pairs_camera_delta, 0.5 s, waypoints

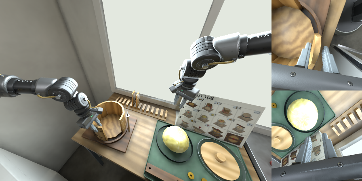R 234 75 497, 0 79 61, -65 -46 61, 25. L -224 219 534, 25 80 54, -30 59 -75, 26. Base. Camera 682, 0 -79 -62

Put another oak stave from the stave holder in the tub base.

R: position x=+0 y=+0 z=+0 | L: position x=+3 y=-25 z=-13 rotation rx=+0.0 ry=-1.0 rz=-0.8 grip=+4 | base forward=+0 left=+0 turn_left=+0.0
